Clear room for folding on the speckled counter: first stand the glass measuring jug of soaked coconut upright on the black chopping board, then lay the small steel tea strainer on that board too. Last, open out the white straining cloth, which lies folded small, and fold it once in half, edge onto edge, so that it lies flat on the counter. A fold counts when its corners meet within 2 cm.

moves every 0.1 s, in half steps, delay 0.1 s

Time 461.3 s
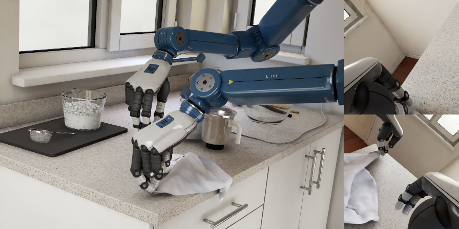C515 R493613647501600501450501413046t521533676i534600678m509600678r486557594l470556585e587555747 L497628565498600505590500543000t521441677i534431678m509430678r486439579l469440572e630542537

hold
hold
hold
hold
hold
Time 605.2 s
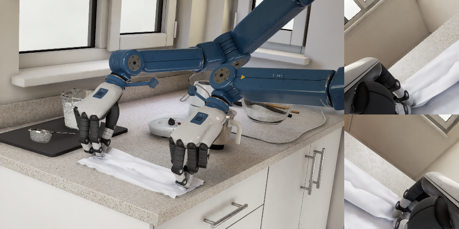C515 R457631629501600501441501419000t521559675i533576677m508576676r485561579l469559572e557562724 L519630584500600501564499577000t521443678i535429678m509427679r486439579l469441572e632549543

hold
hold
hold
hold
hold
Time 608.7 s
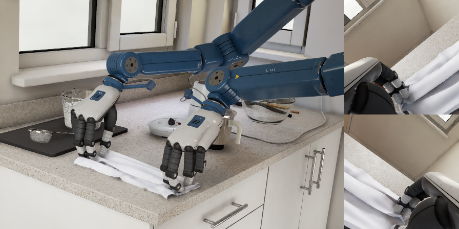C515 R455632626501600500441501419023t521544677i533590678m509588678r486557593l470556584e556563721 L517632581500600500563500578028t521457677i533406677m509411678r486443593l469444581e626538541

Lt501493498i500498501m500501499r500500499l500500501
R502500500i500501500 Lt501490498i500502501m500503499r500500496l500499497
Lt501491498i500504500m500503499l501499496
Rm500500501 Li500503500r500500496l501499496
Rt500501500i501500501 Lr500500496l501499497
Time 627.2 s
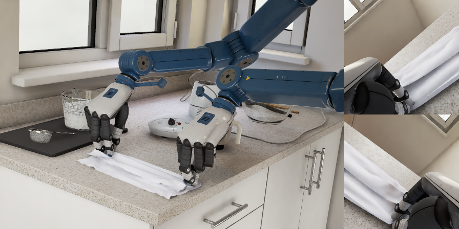C515 R463632638501600501441501420000t521556677i534572678m508572679r486561580l469560572e565561731 L524632591501600501567498575000t521440677i534429678m509429678r486439579l469440572e633550543

hold
hold
hold
hold
hold
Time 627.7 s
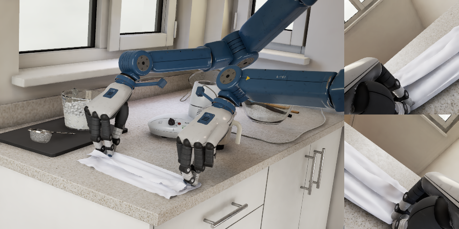C515 R463632638501600501441501420000t521556677i534572678m508572679r486561580l469560572e565561731 L524632591501600501567498575000t521440677i534429678m509429678r486439579l469440572e633550543

hold
hold
hold
hold
hold
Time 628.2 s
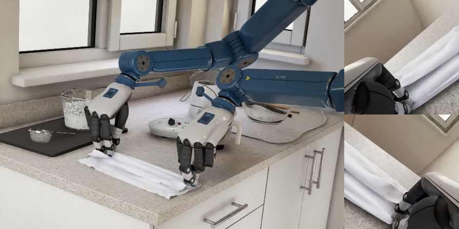C515 R463632638501600501441501420000t521556677i534572678m508572679r486561580l469560572e565561731 L524632591501600501567498575000t521440677i534429678m509429678r486439579l469440572e633550543

hold
hold
L504490499e500504506
L504480499e504508507
L504470499e507514511
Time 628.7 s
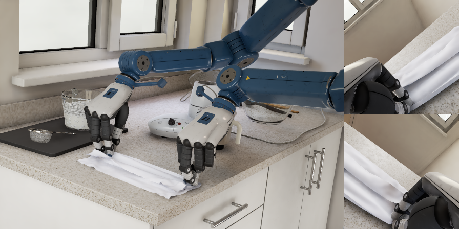C515 R463632638501600501441501420000t521556677i534572678m508572679r486561580l469560572e565561731 L524631591501600501567498575000t521440677i534429678m509429679r486439579l469440572e633551543

L502468500e510518514
L504478501e503514514
hold
hold
Lt500501499i500498500m500498499r500501504l501502504
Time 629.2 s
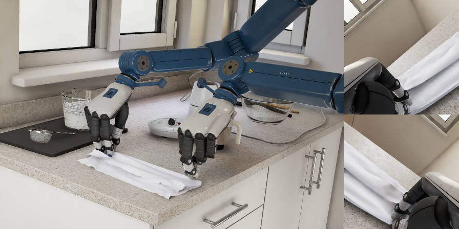C515 R463632638501600501441501420000t521556677i534572678m508572679r486561580l469560572e565561731 L524626591501600501566498575000t521440677i534429678m509429679r486439579l469440572e636554544

L502498501i501495501
L502498501498502500500t500503500i501493501m500496500r500501503
L500496502499502502500t500512501i501491500m501487501r500501503l500501502
L500496500499502502500t500522501i499487499m500476502r500504506l501504505
Lt500521499i499482500m500479499r500502509l501502508
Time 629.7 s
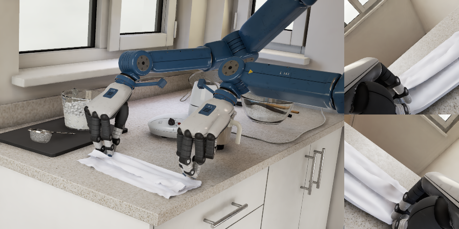C515 R463632638501600501441501420000t521556677i534572678m508572679r486561580l469560572e565561731 L524626591500600501567499574002t521445677i535422679m509422678r486441584l469443576e636554544

Lt500513499i499484500m500488499
L502500501r500500503
L502506501r500500502
L502516501r500500501l500500501e491492504
L502520501e488486501
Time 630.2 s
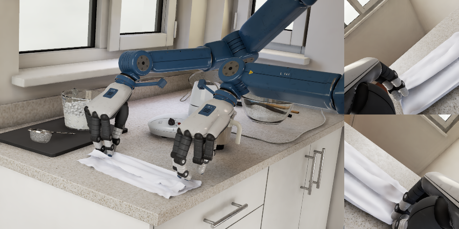C515 R463632638501600501441501420000t521556677i534572678m508572679r486561580l469560572e565561731 L524627591500600500568500574043t521465677i533402678m509401678r486443593l470445584e636554544

L502516501e488486501
L504512499e493492504
L504512499e495498505
L504508499e498500507
hold
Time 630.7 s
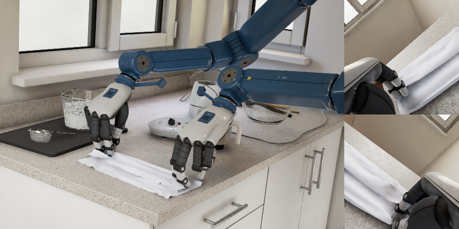C515 R463632638501600501441501420000t521556677i534572678m508572679r486561580l469560572e565561731 L524632591500600500568500574043t521466677i533402678m509401678r486443594l469445585e634552544

hold
hold
L502500500
hold
hold
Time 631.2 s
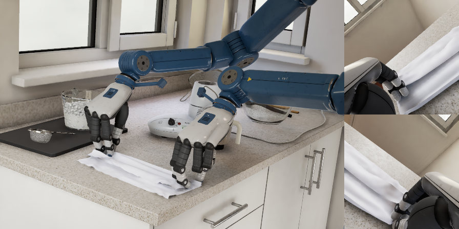C515 R463632638501600501441501420000t521556677i534572678m508572679r486561580l469560572e565561731 L524632591500600500568500574043t521466677i533402678m509401678r486443594l469445585e634552544

Li500499499
hold
hold
L505500503t500497500i500501501m500502500
Rt501514496i499495498m500493497 L508500506t500494500i500504501m500506500
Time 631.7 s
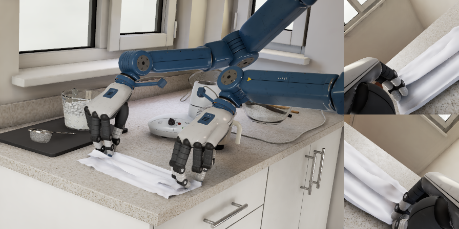C515 R463632638501600501441501420000t521556677i534572678m508572679r486561580l469560572e565561731 L524632591500600500568500574043t521466677i533401677m509401678r486443594l469445585e634552544

L510500508t500491500i500508500m500509500e495496503
L510500508t500490500i500510500m500506500e490490502
L508500506t500496500i500505500m500505500e496498507
Rt501513496 L507500504t500496500i500505500m500504500e503510512
L505502505t500497499i500502499m500502499r500500499l501500499e503510512
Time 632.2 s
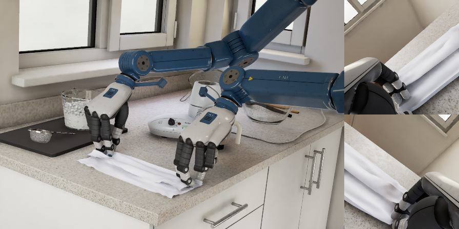C515 R463632638501600501441501420000t521556678i534572678m509572679r486561580l469560572e565561731 L525632593500600500568500574024t521456677i533411678m509410678r486443594l469445585e634552544

Ri498496498 L505500505t500493498i500504499m500503499r500499496l501499497e499506511
Lt501492498i499504499m499504499r500500496l501499496
Lr500500496l501499496
Lr500500496l501499496
Lt500498500i500501500m500501500r500500496
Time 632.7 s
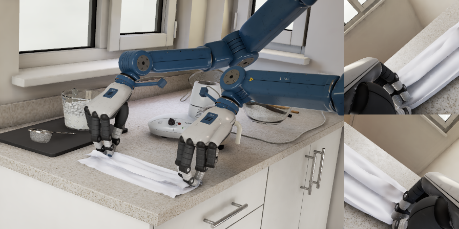C515 R463632638501600501441501420000t521556678i534572678m509572679r486561580l469560572e565561731 L526632593500600500567500574009t522447675i533416677m508416677r486443589l470444581e635553544

Lt500499500r500499496l500500497
Lt499501500r500499496l500500497
Ll500499497
Lt499503501r499498498
Li501499501m500499501r499499501l500500501
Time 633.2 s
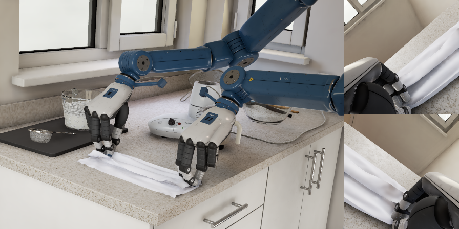C515 R463632638501600501441501420000t521556678i534573678m509572679r486561580l469560572e565561731 L526632593500600500568500574008t522447675i533417677m508417677r487442583l470443575e635553544

Lt500503501r499500503l500501503
Lt500501500r500500504l500501503
L504500501t501496499i500502499m500503499r500500501e493492504
L505500503t501493498i499503499r500499497l501499498e488486501
L505500505l501499497
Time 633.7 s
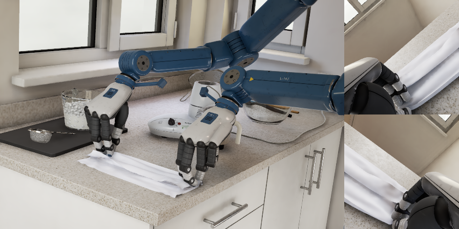C515 R463632638501600501441501420000t521556678i534573678m509572679r486561580l469560572e565561731 L526632593500600500567500574010t521448675i534417677m508417677r486441586l469443578e634553544

L505498505r500499496l501499497
L507498504t500499500r500499497l500499497
Lr500499497
L504496501m500501499r499498498
Lt500499500i500501500e503510512
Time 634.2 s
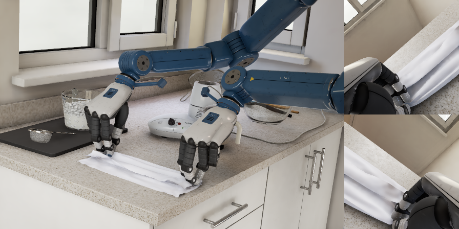C515 R463632638501600501441501420000t521556678i534573678m509572679r486561580l469560572e565561731 L527632594500600500568500574002t522443674i533420677m508419677r486440581l469441573e634552544

Lm500501500
hold
hold
Li500501500m500501500
hold
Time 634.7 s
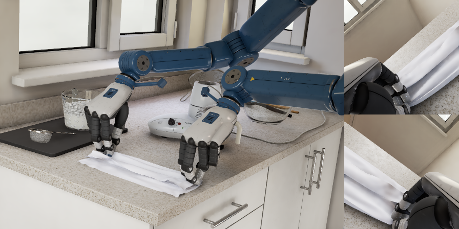C515 R463632638501600501441501420000t521556678i534573678m509572679r486561580l469560572e565561731 L527632594500600500568500574000t522442674i533420677m508420676r485439580l469441573e635553544

Lt500499500
hold
R504500501 L502496501m500501500
R504496501 L502492500i500501500
R504492501 L502488500t500499500e500504506
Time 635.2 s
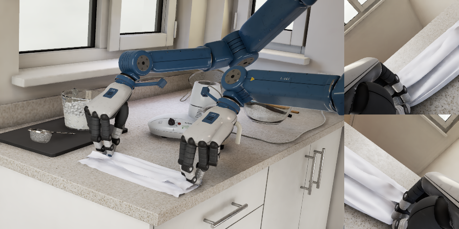C515 R463632638501600501441501420000t521556678i534573678m509572679r486561580l469560572e565561731 L527632594500600500568500574000t522441674i533421677m508421676r485439580l469441573e635553544

R504486501 L504486499e504510509
R504480499 L504482501i500501500m500501500e505512511
R501474498 L502476500t500499500e502510510
R500472498 L502472500e502508510
R499470496 L499472496i500501500e501506510
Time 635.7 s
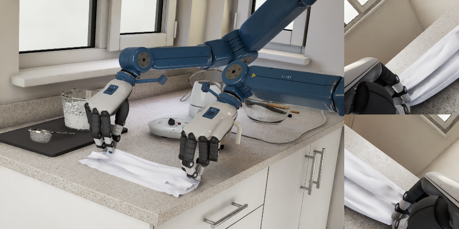C515 R464629638501600501441501420000t521556678i533572678m509572679r486561580l469560572e565560731 L527628594500600500568500574000t522441674i533422677m508423676r485439580l469441573e636556545

R501472496 L499474496t500499500m500501500
R501478496 L501480498
R501486498 L502486500t500498500i500502500
L502494500m500501500
hold
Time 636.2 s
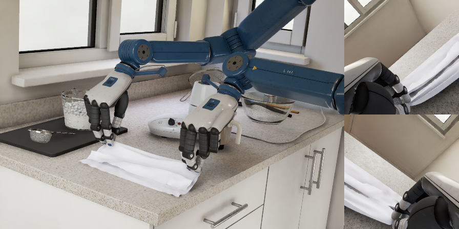C515 R463623637501600501441501420000t521556678i533572678m509572679r486561580l469560572e563559732 L526623593500600500568500574000t522440675i533422677m508424676r485439580l469441573e637556544

Lt500497499i500503499m500502500
hold
hold
hold
Lt500496499
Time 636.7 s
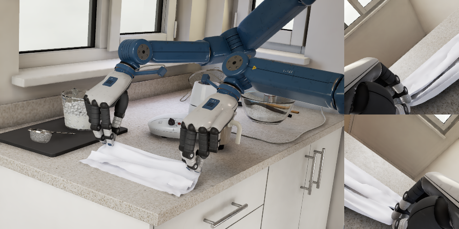C515 R463623637501600501441501420000t521556678i533572678m509572679r486561580l469560572e563559732 L526623593500600500568500574000t522440675i534423678m508424677r485439580l469441573e637556544

hold
hold
Li499503499m500502499
hold
hold
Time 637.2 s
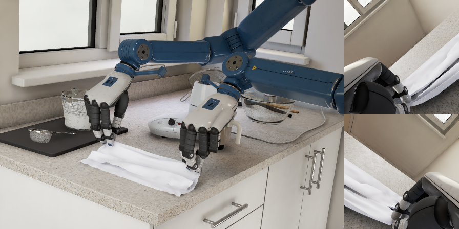C515 R463623637501600501441501420000t521556678i533572678m509572679r486561580l469560572e563559732 L526623593500600500568500574000t522440675i534423678m508424677r485439580l469441573e637556544

hold
hold
hold
hold
hold
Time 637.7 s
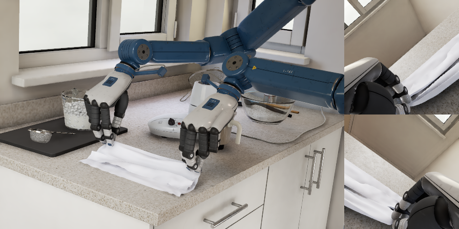C515 R463623637501600501441501420000t521556678i533572678m509572679r486561580l469560572e563559732 L526623593500600500568500574000t522440675i533423678m508424677r485439580l469441573e637556544

hold
hold
hold
hold
hold
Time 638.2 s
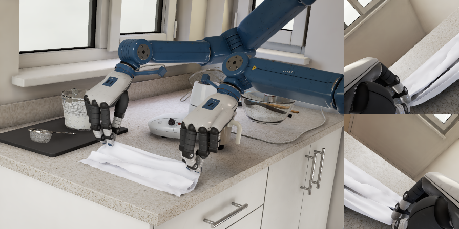C515 R463623637501600501441501420000t521556678i533572678m509572679r486561580l469560572e563559732 L526623593500600500568500574000t522440675i533423678m508424677r485439580l469441573e637556544

hold
hold
hold
hold
hold
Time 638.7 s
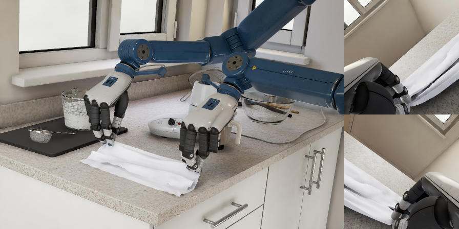C515 R463623637501600501441501420000t521556678i533572678m509572679r486561580l469560572e563559732 L526623593500600500568500574000t522440675i533423678m508424677r485439580l469441573e637556544

hold
hold
hold
hold
hold
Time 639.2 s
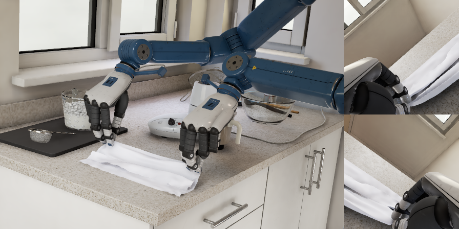C515 R463623637501600501441501420000t521556678i533572678m509572679r486561580l469560572e563559732 L526623593500600500568500574000t522440675i533423678m508424677r485439580l469441573e637556544

hold
hold
hold
hold
hold
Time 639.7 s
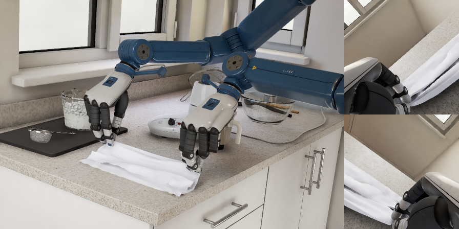C515 R463623637501600501441501420000t521556678i533572678m509572679r486561580l469560572e563559732 L526623593500600500568500574000t522440675i533423678m508424677r485439580l469441573e637556544

hold
hold
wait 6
R501486498 L501488498e500502506
R499476496 L499476494500500502500e501504506
R494462491 L496464491
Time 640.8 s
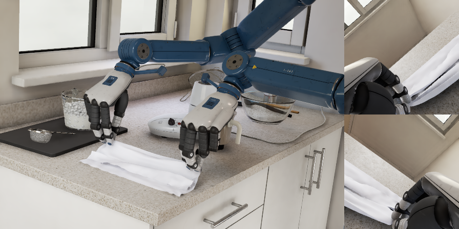C515 R463622637501600501441501420000t521556678i533572678m509572679r486561580l469560572e563558732 L526621593500600501568500574000t522440675i533423678m508424677r485439580l469441573e637556544

R491454488 L493456487502500501500
R488446485498500500500 L489448482503500503500
R487444483 L488446478
R486442479499500502500 L488444476501500504500
R485444473 L485444475501500506500e489476482
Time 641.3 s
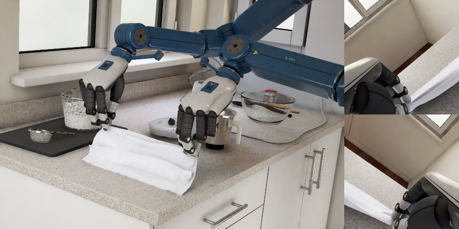C515 R459609633500600500441500420000t521556678i533572678m509572679r486561580l469560572e558555731 L522609588497600502568500574000t522440675i533423678m508424677r485439580l469441573e637554541

R484446471499500502500 L484446471501498506500e487474483
R482448470496500501500 L482450470501498506500e488472485
R480452468496500501500 L479452466501498506500e484462479
R477454465497500503500 L479456464501500506500e480448468
R476460461497500503500 L476460461499500504500e478442469
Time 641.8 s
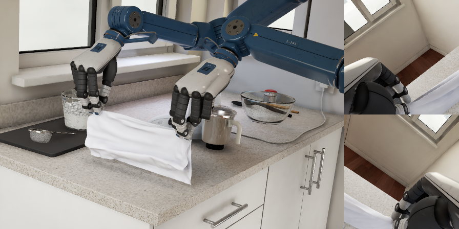C515 R454597625499600498441498420000t521556678i533572678m509572679r486561580l469560572e549551728 L517597581493600503567502575000t522440675i533423678m508424677r485439580l469441573e635547535

R475464457497500503500 L475464457497500503500e482452478
R472468455495500503500 L474470455497500503500e487468489
R472474455495500505500 L474476453497500505500e490478494
R475482459495500505500 L475482457497500505500e493484498
R481490466 L480488462e492488500
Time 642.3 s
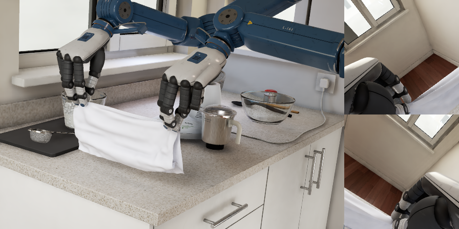C515 R445589612497600495441494420000t521556678i533572678m509572679r486561580l469560572e539548720 L508589568489599501567506574000t522440675i533423678m508424677r485439580l469441573e632536528

R485494475497500503500 L487496472499500502500e492492502
R491496482497500503500 L491496482497500503500
R498496490 L496496493
L502496500
hold
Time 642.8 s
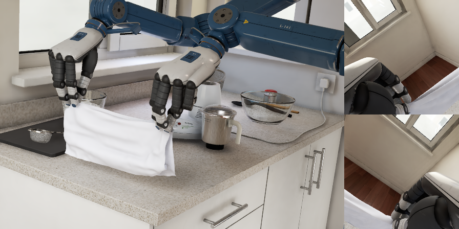C515 R441588607495600494441492420000t521556678i533572678m509572679r486561580l469560572e535547715 L504588562488599500567508574000t522440675i533423678m508424677r485439580l469441573e631534527

L504496501500498502500
hold
hold
hold
hold
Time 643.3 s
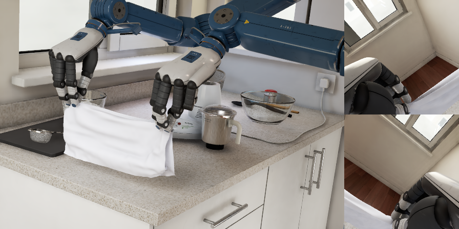C515 R441588607495600493441492420000t521556678i533572678m509572679r486561580l469560572e535548715 L504588562488599500566509575000t522440675i533423678m508424677r485439580l469441573e631534527

hold
hold
hold
hold
hold
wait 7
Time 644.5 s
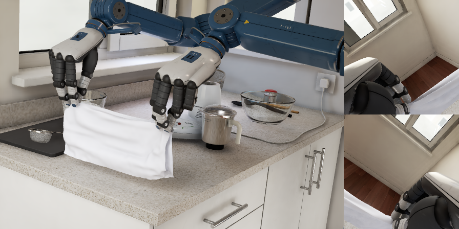C515 R441588607495600493441492420000t521556678i533572678m509572679r486561580l469560572e535548715 L504588562488599500566509575000t522440675i533423678m508424677r485439580l469441573e631534527

hold
hold
hold
hold
hold
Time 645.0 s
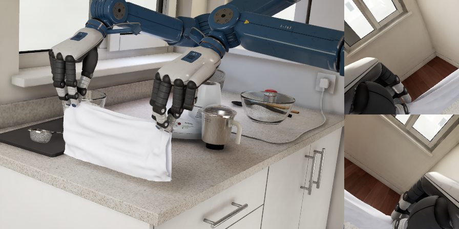C515 R441588607495600493441492420000t521556678i533572678m509572679r486561580l469560572e535548715 L504588562488599500566509575000t522440675i533423678m508424677r485439580l469441573e631534527

hold
hold
hold
hold
hold
hold
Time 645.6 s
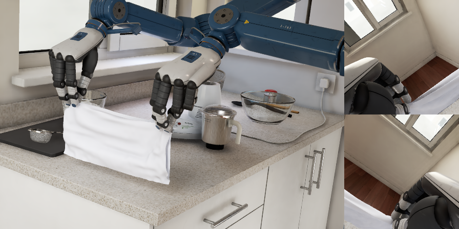C515 R441588607495600493441492420000t521556678i533572678m509572679r486561580l469560572e535548715 L504588562488599500566509575000t522440675i533423678m508424677r485439580l469441573e631534527

hold
hold
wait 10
R505504505499500502500 L505508503
R508516508497500503500 L508518508499502502500
R512526514497500503500 L512524514497500503500
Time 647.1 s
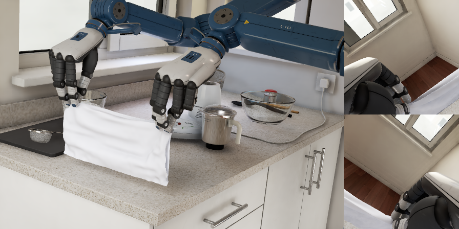C515 R441589607494600493441491420000t521556678i533572678m509572679r486561580l469560572e536548716 L504589563488599500566508575000t522440675i533423678m508424677r485439580l469441573e631534527

R515526517495500503500 L515526517495500505500
R518524522495500503500 L519526524495500505500
R523522525495500503500 L521522526493500506500
R524520529495500503500 L524518529493500504500e499510513
R524518531495500505500 L524516529495500503500e499510513
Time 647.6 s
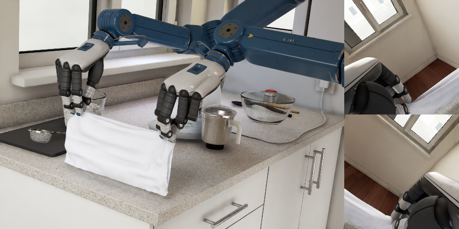C515 R444596612492599488441486420000t521556678i533572678m509572679r486561580l469560572e544554720 L507596567484599495566514574000t522440675i533423678m508424677r485439580l469441573e634540529

R524516529495500503500 L521516528495500505500
R521518528495500503500 L521520528e508532523
R521522526495500503500 L521522528497500503500e514546530
R521524526497500503500 L521524526495500505500e514542530
R520524524497500503500 L521526526495500505500e516542529
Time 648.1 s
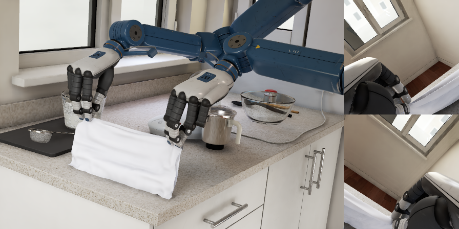C515 R449602619488598483442479421000t521556678i533572678m509572679r486561580l469560572e555559726 L513601574480598491565520573000t522440675i533423678m508424677r485439580l469441573e636547532

R519524524495500503500 L520526524495500505500e519544532
R520526524495500503500 L520528524497500505500e516540531
R518524522497500503500 L518526522497500505500e518538530
R515520517497500503500 L515520517497500505500e516534529
R511516512 L511514512497500503500e512526524
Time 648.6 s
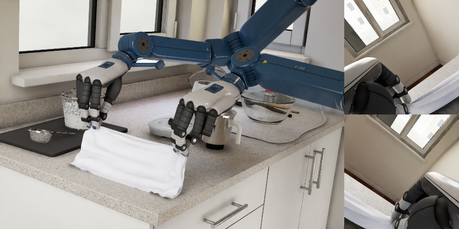C515 R454609625484597479443474422000t521556678i533572678m509572679r486561580l469560572e565562729 L517609581475596488564525572000t522440675i533423678m508424677r485439580l469441573e642558539

R506506507 L508506506e504514516
R503500503
hold
hold
L504498501
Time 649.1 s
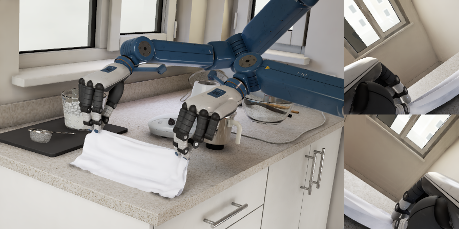C515 R455611627484596478443473422000t521556678i533572678m509572679r486561580l469560572e568563730 L518611582474596487564527572000t522440675i533423678m508424677r485439580l469441573e644562542

hold
hold
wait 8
R507504504502500500500 L508504506500500502500
R511510512503500497500 L512512514499502504500
R514514515507500494500 L515518517497502505500e516524521
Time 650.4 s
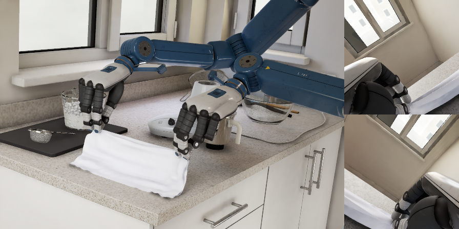C515 R455612627484596479443474422000t521556678i533572678m509572679r486561580l469560572e568563730 L518611582474596487564527572000t522440675i533423678m508424677r485439580l469441573e644562542

R513516517509500494500 L515518519497502505500e522534531
R513518517509500494500 L518520522499502504500e520530528
R515518517509500494500 L518520520498502507500e516522521
R514518515509500494500 L518520520498502507500e519526526
R515518517509500496500 L518520520498502507500e523534533
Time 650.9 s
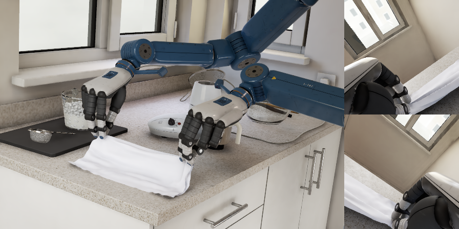C515 R458617632490598486442482421000t521556678i533572678m509572679r486561580l469560572e567561732 L522617588470594486564531570000t522440675i533423678m508424677r485439580l469441573e650569547

R517520518509500496500 L516520523e520528530
R517520518507500494500 L516520523499502504500
R515520517505500495500 L516520521499502504500e516518523
R515520519505500497500 L517522516497502505500e518520522
R517520518507500496500 L517522518499502504500e513514517
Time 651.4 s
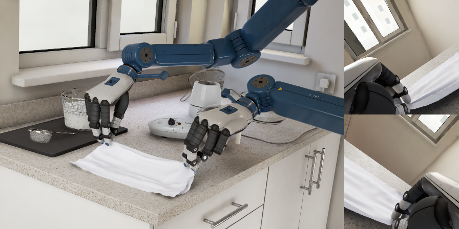C515 R462624637495600492441491420000t521556678i533572678m509572679r486561580l469560572e568560734 L525623593466593485564535568000t522440675i533423678m508424677r485439580l469441573e656576553

R518518520505500497500 L518518520499502504500e506508509
R516516521503500497500 L520516522501502504500e498500500
R516516523503500497500 L520516522e498498500
R515512519 L515512519
R512508514502500500500 L512508515
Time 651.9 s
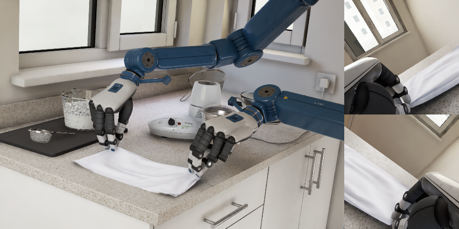C515 R465629642498600496441496420000t521556678i533572678m509572679r486561580l469560572e570559736 L529628598462591485564537567000t522440675i533423678m508424677r485439580l469441573e659578554

R508502508
hold
L502498500
hold
hold
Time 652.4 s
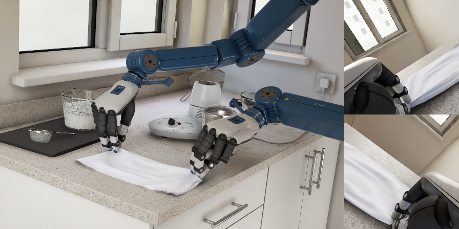C515 R467631644498600497441497420000t521556678i533572678m509572679r486561580l469560572e571559737 L530630600462591485564537567000t522440675i533423678m508424677r485439580l469441573e659579555

L504496501500500502500
hold
hold
L502498500
hold
